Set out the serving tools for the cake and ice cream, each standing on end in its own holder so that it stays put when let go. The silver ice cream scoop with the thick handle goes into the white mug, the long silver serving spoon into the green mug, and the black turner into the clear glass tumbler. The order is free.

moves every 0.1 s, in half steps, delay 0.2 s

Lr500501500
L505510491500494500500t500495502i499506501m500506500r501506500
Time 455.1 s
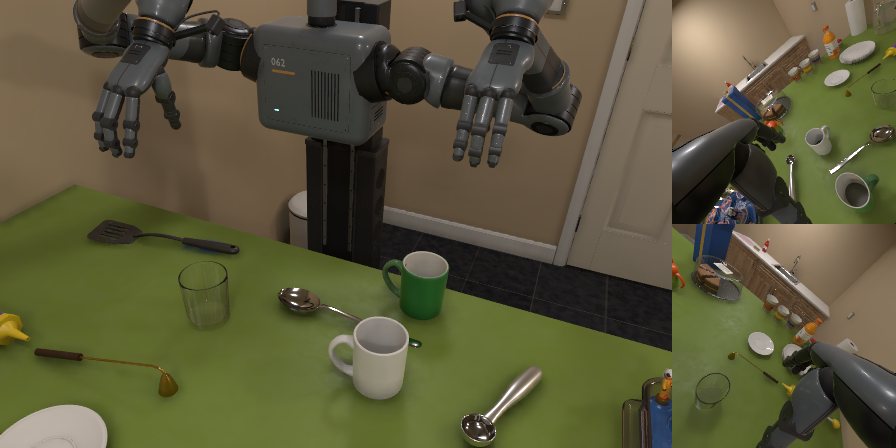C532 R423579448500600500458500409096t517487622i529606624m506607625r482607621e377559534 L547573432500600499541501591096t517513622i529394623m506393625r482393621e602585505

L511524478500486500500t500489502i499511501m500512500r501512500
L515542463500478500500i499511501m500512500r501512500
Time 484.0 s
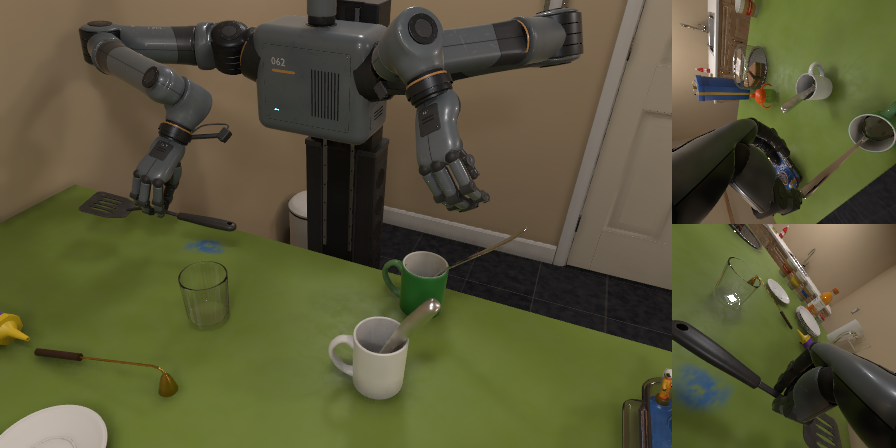C532 R408631485478597505466497406005t517536624i524556625m506559625r487556621e362573568 L544588425568573504531466589045t517484623i526423624m506422624r485422621e592551497

R514406460510496524500
R514408458511496526500
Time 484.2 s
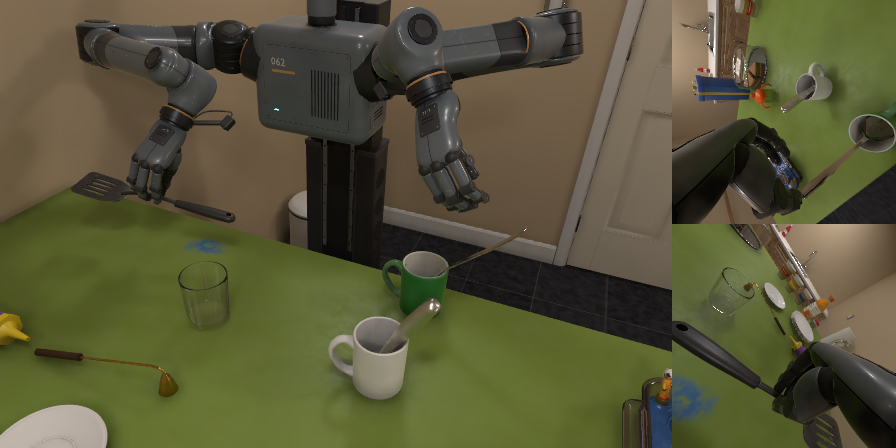C532 R409621482471595508467497406005t517536624i524556625m506559625r487556621e363571561 L544588424568573504531466589045t517484623i526423624m506422624r485422621e592551497

R516412453512496529500
R518418445512496531500e552434424
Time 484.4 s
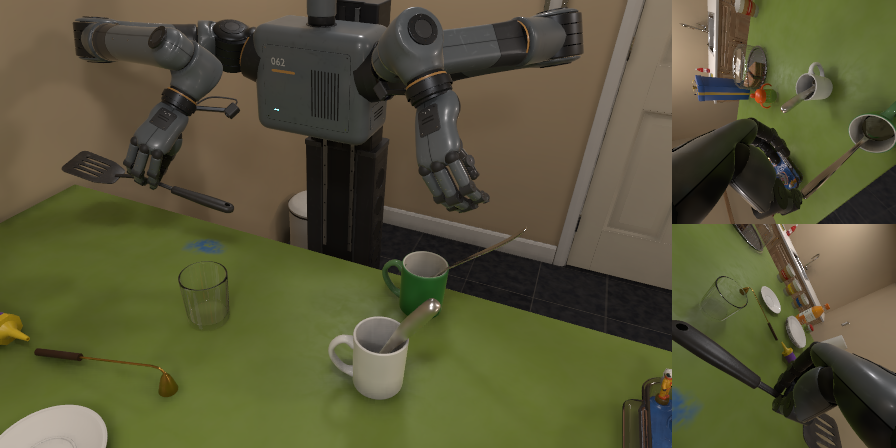C532 R410611477462592510469498405005t517536624i524556625m506559625r487556621e366568553 L544588424568573504531466589045t517484623i526423624m506422624r485422621e592551497

R520430439513494533500e564414431
R521442435513494535500e575410439
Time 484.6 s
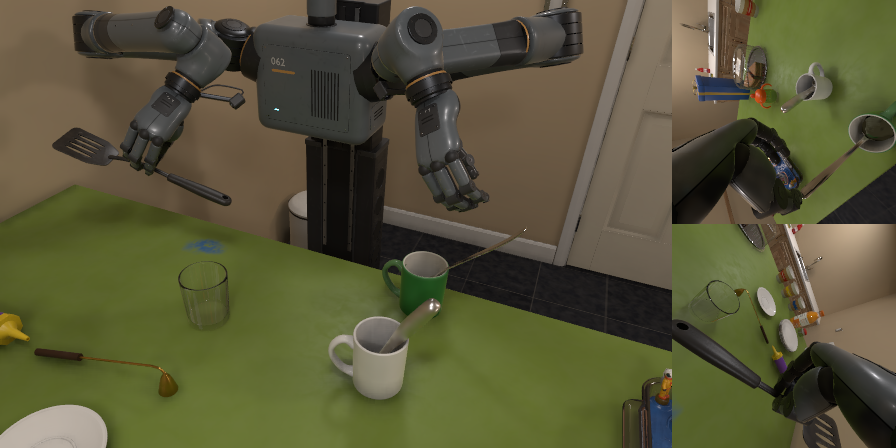C532 R412601472452587514470499405005t517536624i524556625m506559625r487556621e370563545 L544588425568573504531466589045t517484623i526423624m506422624r485422621e592551497

R522460433513494533500e580428440
R521474429511494533500e585442444
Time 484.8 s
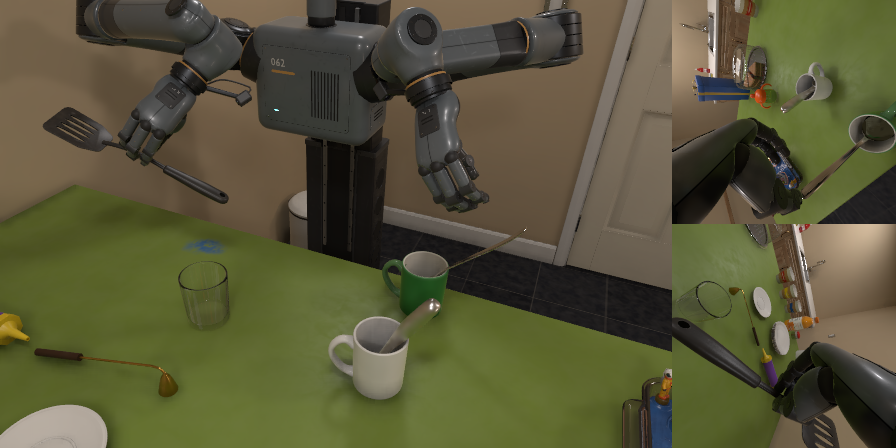C532 R413594465441579518472501404005t517536624i524556625m506559625r487556621e377554537 L544588424568573504531466589045t517484623i526423624m506422624r485422621e592551497

R522490425511494533500e593452446
R520500425511494533500e597468447
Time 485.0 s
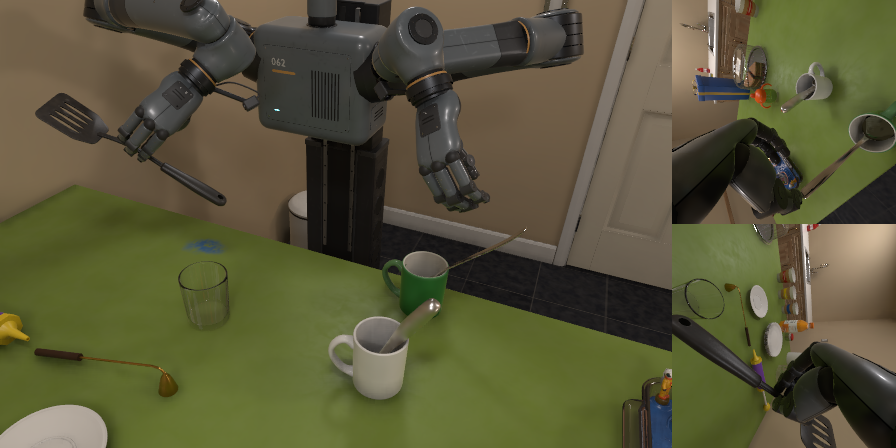C532 R416590458432570520474502404005t517536624i524556625m506558625r487556621e386546531 L544588425568573504531466589045t517484623i526423624m506422624r485422621e592551497

R520504427512494531500e588492451
R520504433510494528500
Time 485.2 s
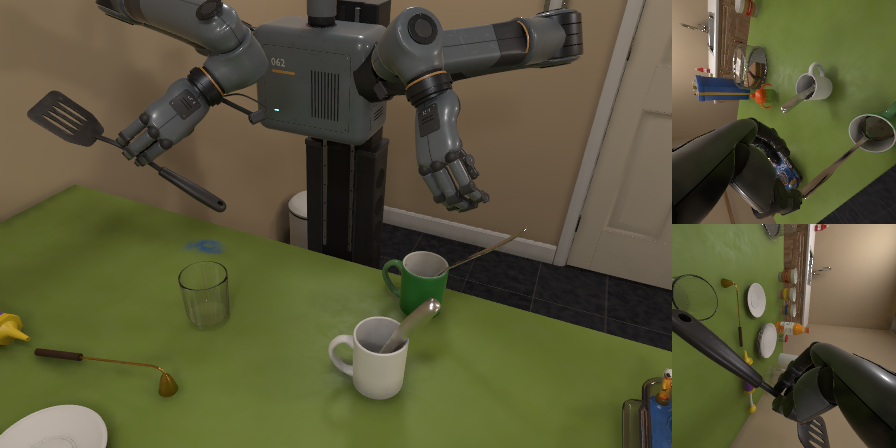C532 R418589450423560522475504403004t517536624i524556625m506558624r487556621e396540525 L544588425568573504531466589045t517484623i526423624m506422624r485422621e592551497

R515506448508494523500
R508506465506496516500
